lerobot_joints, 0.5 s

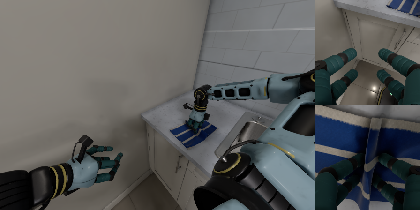R joints 26 125 -45 117 -66 65 -93, 308 -498 16, 0 0 -100, 6 -100 0, 16, tips 19 -9 131, 19 23 131, -19 11 131, -19 -20 130. L joints 100 41 -93 134 -109 41 -55, 369 -73 111, 27 -74 -62, -94 -34 0, 30, tips 19 23 131, 19 -23 131, -19 -23 131, -19 23 131. Torso joints 645. Camera 119 -59 452, 64 -55 -55, -65 -76 0
{"right_j1.pos": 25.9, "right_j2.pos": 125.2, "right_j3.pos": -45.2, "right_j4.pos": 116.8, "right_j5.pos": -66.2, "right_j6.pos": 64.8, "right_j7.pos": -93.3, "right_grip.pos": 14, "right_thumb_x.pos": 18.6, "right_thumb_y.pos": -8.5, "right_thumb_z.pos": 130.7, "right_index_x.pos": 18.6, "right_index_y.pos": 23.5, "right_index_z.pos": 130.6, "right_middle_x.pos": -18.6, "right_middle_y.pos": 10.6, "right_middle_z.pos": 130.8, "right_ring_x.pos": -18.6, "right_ring_y.pos": -20.1, "right_ring_z.pos": 130.4, "left_j1.pos": 99.9, "left_j2.pos": 41.1, "left_j3.pos": -92.8, "left_j4.pos": 133.7, "left_j5.pos": -108.9, "left_j6.pos": 41.1, "left_j7.pos": -55.1, "left_grip.pos": 27, "left_thumb_x.pos": 18.6, "left_thumb_y.pos": 23.1, "left_thumb_z.pos": 130.9, "left_index_x.pos": 18.6, "left_index_y.pos": -23.0, "left_index_z.pos": 130.9, "left_middle_x.pos": -18.6, "left_middle_y.pos": -22.9, "left_middle_z.pos": 131.1, "left_ring_x.pos": -18.6, "left_ring_y.pos": 22.9, "left_ring_z.pos": 131.1, "t1.pos": 645.1}

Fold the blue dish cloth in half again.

{"right_j1.pos": 25.7, "right_j2.pos": 125.1, "right_j3.pos": -45.3, "right_j4.pos": 116.7, "right_j5.pos": -66.4, "right_j6.pos": 64.6, "right_j7.pos": -93.2, "right_grip.pos": 8, "right_thumb_x.pos": 18.6, "right_thumb_y.pos": -0.9, "right_thumb_z.pos": 130.6, "right_index_x.pos": 18.6, "right_index_y.pos": 24.1, "right_index_z.pos": 130.6, "right_middle_x.pos": -18.6, "right_middle_y.pos": 8.5, "right_middle_z.pos": 130.7, "right_ring_x.pos": -18.6, "right_ring_y.pos": -20.8, "right_ring_z.pos": 130.5, "left_j1.pos": 99.9, "left_j2.pos": 41.0, "left_j3.pos": -92.8, "left_j4.pos": 133.6, "left_j5.pos": -108.8, "left_j6.pos": 41.1, "left_j7.pos": -55.2, "left_grip.pos": 27, "left_thumb_x.pos": 18.6, "left_thumb_y.pos": 23.2, "left_thumb_z.pos": 130.9, "left_index_x.pos": 18.6, "left_index_y.pos": -23.1, "left_index_z.pos": 130.9, "left_middle_x.pos": -18.6, "left_middle_y.pos": -23.4, "left_middle_z.pos": 131.1, "left_ring_x.pos": -18.6, "left_ring_y.pos": 22.9, "left_ring_z.pos": 131.1, "t1.pos": 645.0}
